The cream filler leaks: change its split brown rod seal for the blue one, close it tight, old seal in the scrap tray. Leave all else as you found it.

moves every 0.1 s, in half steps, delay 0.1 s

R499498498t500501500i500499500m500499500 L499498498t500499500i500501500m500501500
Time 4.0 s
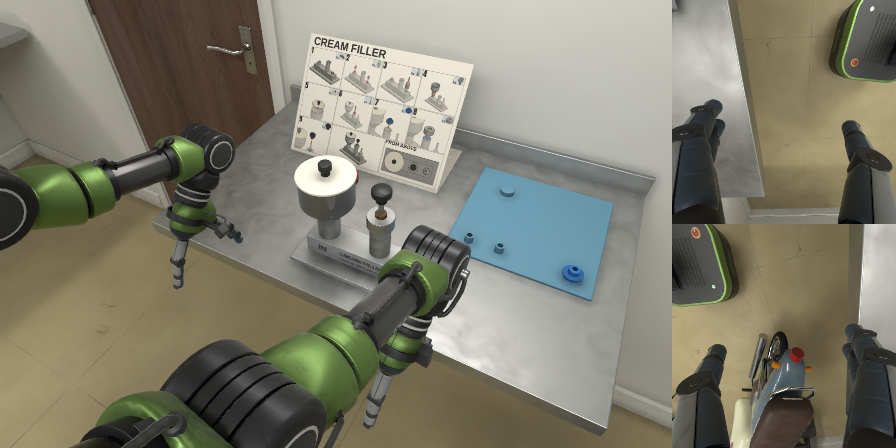C545 R518674337500600500559500580126t500425646i512574647m488574647e478588286 L429674404500600499440499420126t500575645i512426647m488426647e390588353

R500498498502492499500t500509500i500491500m500491500 L504496499501508496500t500491500i500509500m500509500
R504498501509480498500t500512500i500488500m500488500 L516496500505522489500t500488500i500512500m500512500
R508500502513462497500t500511499i500489499m500489499 L531492501509540480500t500489500i500511500m500511500
R512500503519444499500t500510499i500490499m500490499 L543486502513560472500t500489500i500511500m500511500
R513498499519430497500t500511500i500489500m500489500 L547478503516576469500t500489500i500511500m500511500
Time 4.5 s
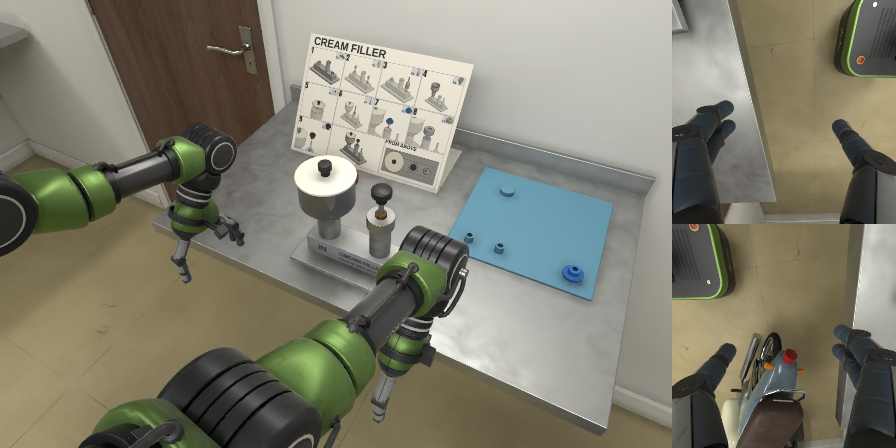C545 R519674338501600504550496586106t500438646i512560647m488560647e478589285 L432674404506600501431505428107t500562646i512439647m488439647e390589351

R511492497519420497500t500512500i500488500m500488500 L545472503517586471500t500489500i500511500m500511500
R509488490517412498500t500512500i500488500m500488500 L536468503519592474500t500489500i500511500m500511500
R506482483513408499500t500512500i500488500m500488500 L527464500519594480500t500489500i500511500m500511500
R504474476507404498500t500507500i500494500m500494500 L514462501520594486500t500489500i500511500m500511500
R502468468500402498500t500508500i500494500m500494500 L501460502523594491500t500498500i500502500m500502500
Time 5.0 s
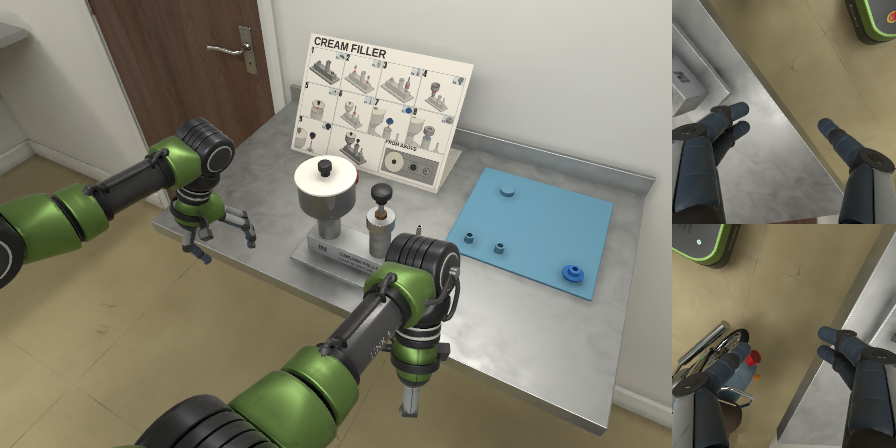C545 R521673338496599515499485599071t500456645i512543647m488543647e472596279 L440669406525597503406525477073t500545646i512456647m488456647e387596343

R500460459497402497500t500504500 L488462505523592498500t500488498i500509499m500509499
R497452448492402498500t500505500i500496500m500496500 L475464508522588503500t500498500i500502500m500502500
R492442440490402500500t500516497i500487498m500487498 L463468509523586508500t500487498i500510499m500510499
R485432435488400499500t500505500i500496500m500496500 L452472511522582512500t500501500i500501500m500501500
R478420433486400499500t500497500i500501500m500501500 L445476505521582514500
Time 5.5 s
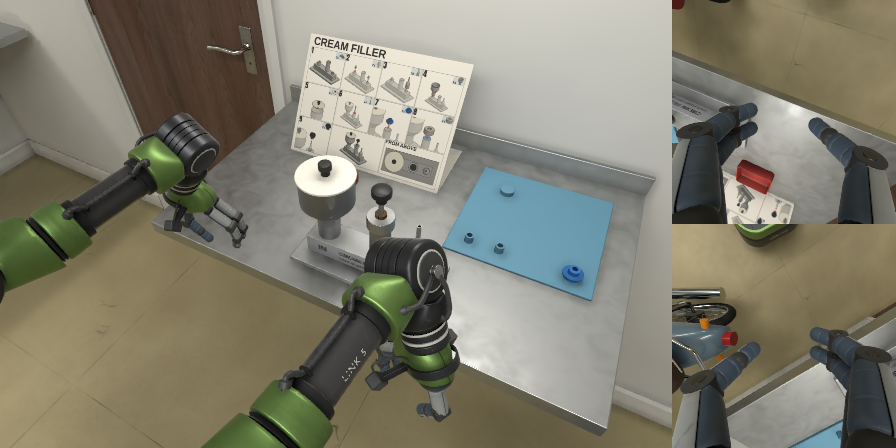C545 R520664330489599508440487579048t500469644i512533646m488533646e465603270 L437662407527596501410525537052t500534645i512465646m488465646e381602335

R468408432488400499500t500492501 L446482495519580515500
R456398437492402500500 L453486474515584514500
R444390445498404500500 L464488446511588515500
R434388452504406499500 L475484418507594512500
R428388457507412498500 L485480393505596512500
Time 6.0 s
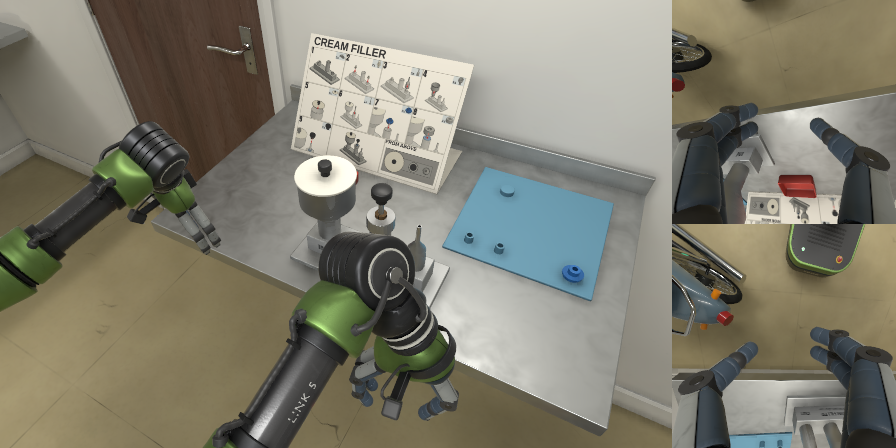C545 R513647319489599495404490527058t500462645i512537646m488537646e456610258 L429659404518598498442512581057t500538645i512464646m488464646e373608326

R427394463509418496500 L490470376507598512500
R428402467510426494500 L493462364507598512500
R431414470510432492500 L488452359511596513500
R435424471510438492500 L481444361511594513500
R444436476508446492500 L475444376513586514500
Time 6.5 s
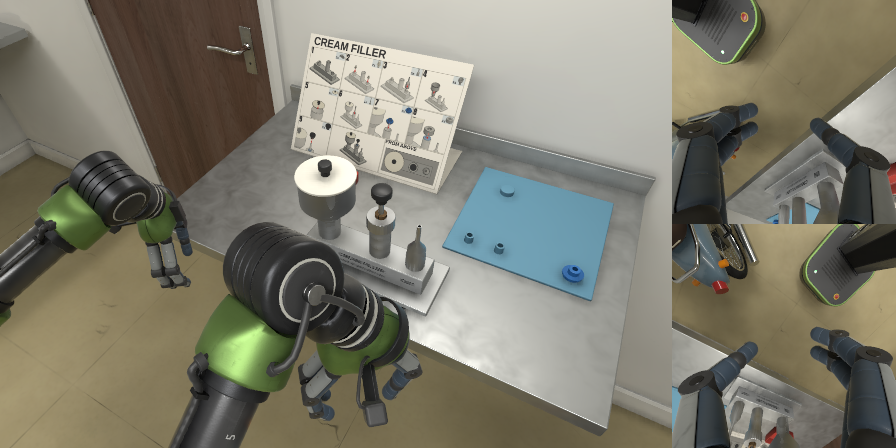C545 R500628312495600497403494476058t500462645i512537646m488537646e447614246 L427653380507600495501505600057t500538645i512464646m488464646e361614310

R455448481508456492500 L475450401512572511500
R470464486506470493500 L480464433509550506500
L487478462505530503500
hold
R496496499
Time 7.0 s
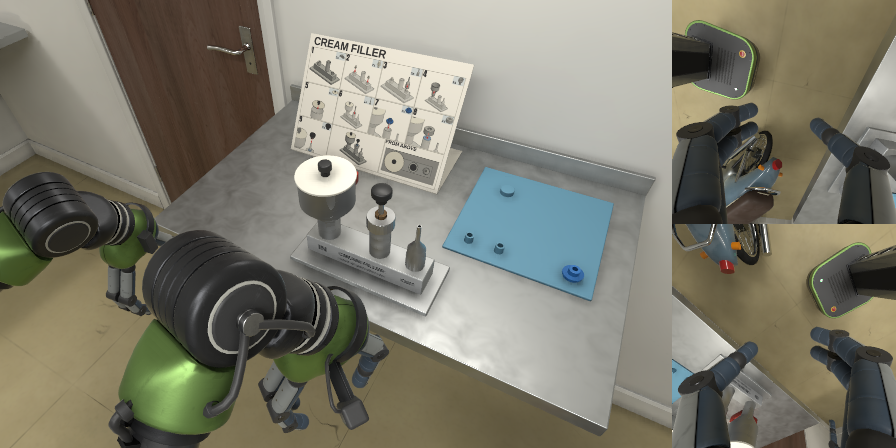C545 R493620309500600500411500454058t500462645i512537646m488537646e442615240 L423645364500600501539499592057t500538645i512464646m488464646e350615299

hold
hold
hold
hold
hold
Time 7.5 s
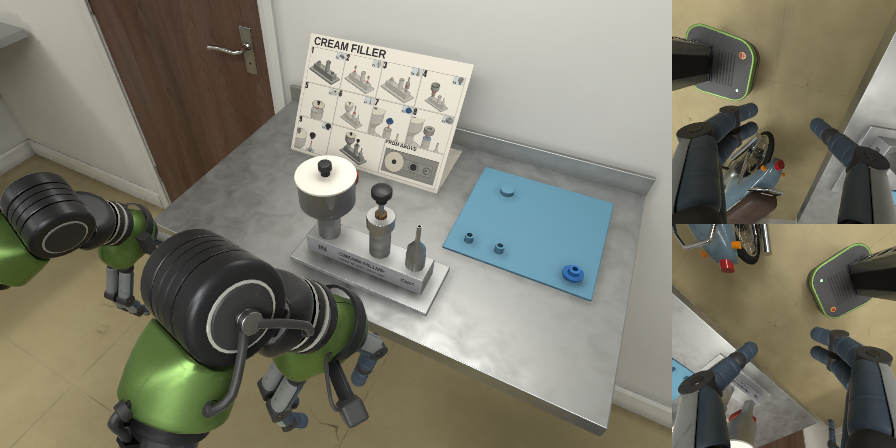C545 R493620309500600500412500453058t500462645i512537646m488537646e442615240 L423645364500600501540499592057t500538645i512464646m488464646e349615299

R497498497 L497498495
hold
hold
hold
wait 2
B505501501
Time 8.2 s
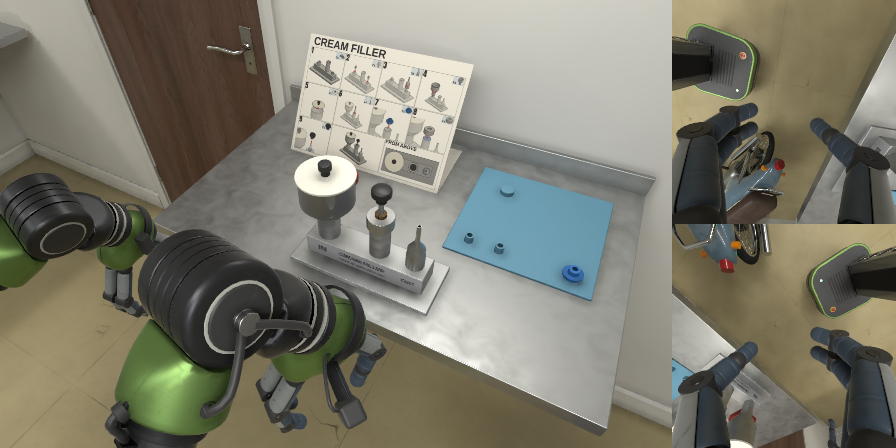C545 R492619309500600500412500453058t500462645i512537646m488537646e442615240 L423645364500600501540499592057t500538645i512464646m488464646e349615299

B513502503
R500500500 B522504506
B530506509
B538508511
B545509512
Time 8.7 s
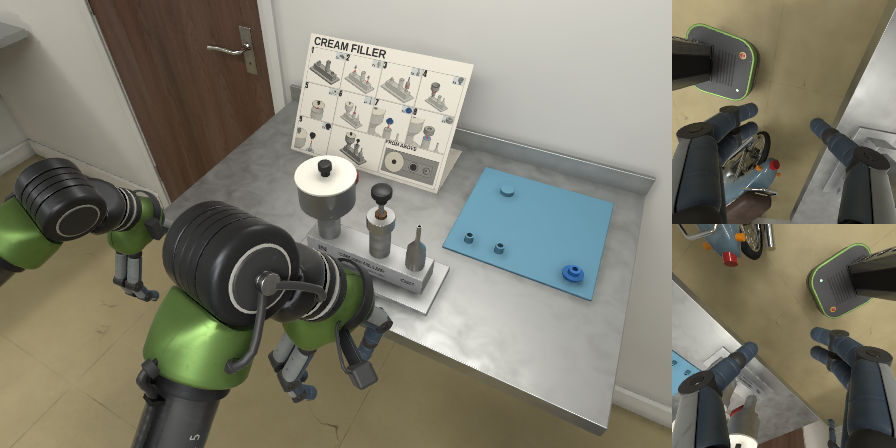C545 R495619318500600501413500452058t500462645i512537646m488537646e446615247 L425644372500600501538499592057t500538645i512464646m488464646e352615305

B551510513
B555511515
B558512516
B561512517
B562512517
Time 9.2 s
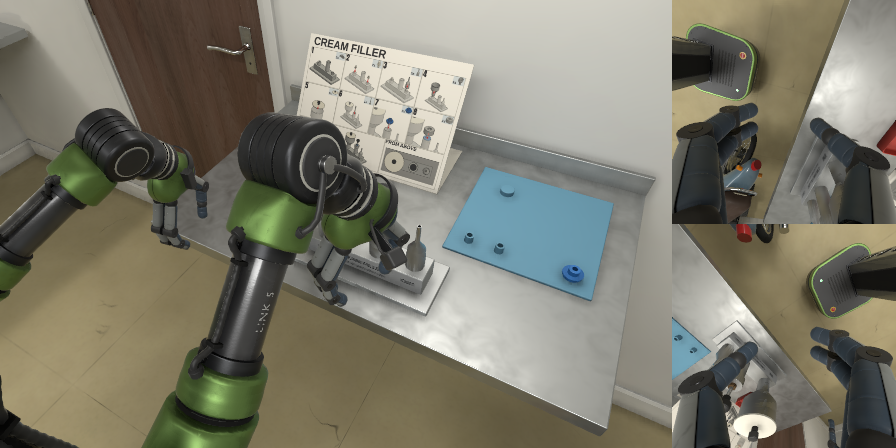C545 R504619350500600500415500447058t500462645i512537646m488537646e457615275 L431645400500600501534499594057t500538645i512464646m488464646e360615328

B562512517
B559512516
B557511515
B552510514
B547509513
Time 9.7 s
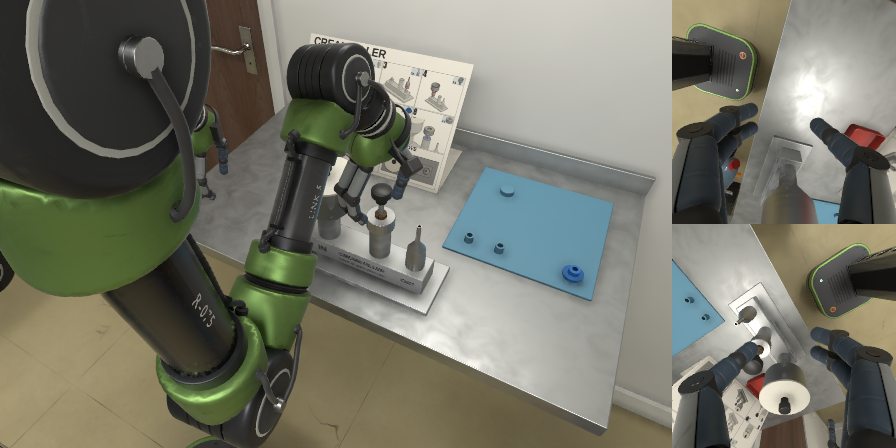C545 R511620386500600500418500442058t500462645i512537646m488537646e469615307 L435645431500600501528499596057t500538645i512464646m488464646e369615355

B540508512
B533506509
B525505507
B516503504
L499498496500500500500
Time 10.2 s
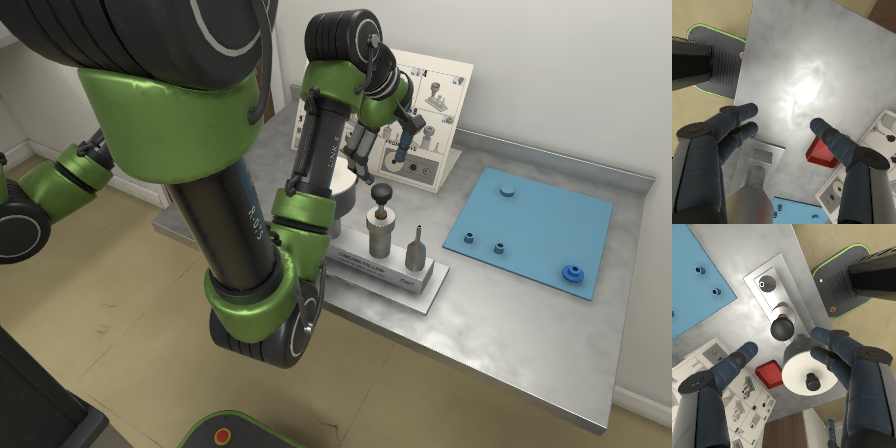C545 R514620406500600500420500440058t500462645i512537646m488537646e475615328 L437645449500600501525499597057t500538645i512464646m488464646e373615372

hold
hold
hold
hold
hold
